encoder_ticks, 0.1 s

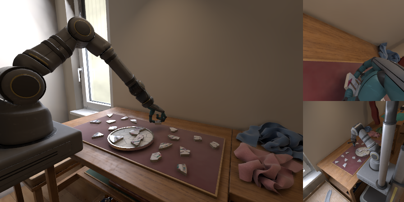R joints 1 41 -22 103 136 -10 -101, 522 -215 821, 0 -1 -100, 63 -78 1, 16, tips 14 20 90, 14 59 92, 5 38 53. Torso joints 526. Base. Camera -102 -534 1096, 85 49 -22, 50 -87 1
2064,2514,1797,3218,3591,1930,895,16,14,20,90,14,59,92,5,38,53,526,0,0,2048

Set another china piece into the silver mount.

1855,2500,1611,3334,3629,1891,1076,0,14,26,88,15,52,89,5,38,53,525,0,0,2048
